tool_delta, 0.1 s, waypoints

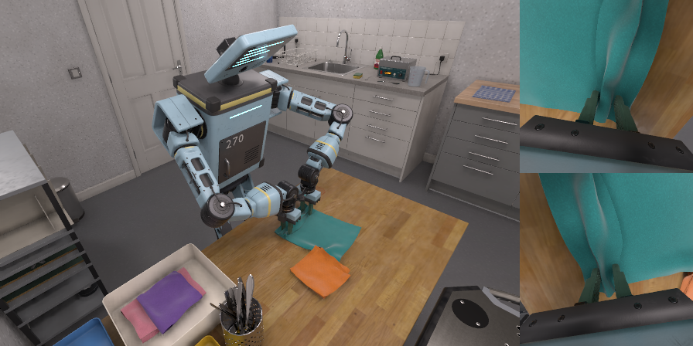R 79 881 905, 1 100 0, 77 0 -64, 23. L 182 882 1028, 0 100 0, -77 0 64, 29. Base. Camera 1651, -2 54 84, 100 4 0

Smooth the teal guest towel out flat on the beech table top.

R500499500500500501496 L500500502500500500496 B500500500
